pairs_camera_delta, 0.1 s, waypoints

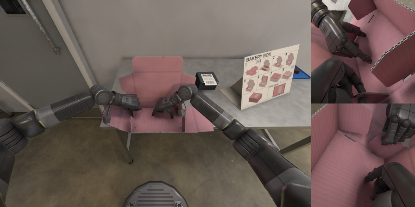R 36 70 707, -1 64 77, -99 -13 10, 66, tips 14 -9 123, 14 99 125, 6 44 74, -10 41 66, -22 39 60. L -115 36 689, 2 34 94, -100 9 -1, 0, tips 16 -37 106, 20 -50 107, 6 -45 63, -10 -42 56, -22 -41 51. Base. Head 0 48. Camera 1397, 0 -65 -76

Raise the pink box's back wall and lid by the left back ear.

R: position x=+4 y=+10 z=+10 rotation rx=-0.7 ry=+0.9 rz=-0.4 grip=-14 thumb thumb_x=+2 thumb_y=+4 thumb_z=+1 index index_x=+1 index_y=-12 index_z=+2 middle middle_x=+0 middle_y=+0 middle_z=+0 ring ring_x=+0 ring_y=+0 ring_z=+0 little little_x=+1 little_y=+0 little_z=-1 | L: position x=-4 y=+10 z=+9 rotation rx=-0.3 ry=-1.0 rz=+0.2 thumb thumb_x=+6 thumb_y=-23 thumb_z=-16 index index_x=+5 index_y=+20 index_z=-17 middle middle_x=+0 middle_y=+0 middle_z=+1 ring ring_x=+0 ring_y=-2 ring_z=-1 little little_x=+1 little_y=+0 little_z=+0 | base forward=+0 left=+0 turn_left=+0.0 | head pan=-0.1 tilt=-0.1
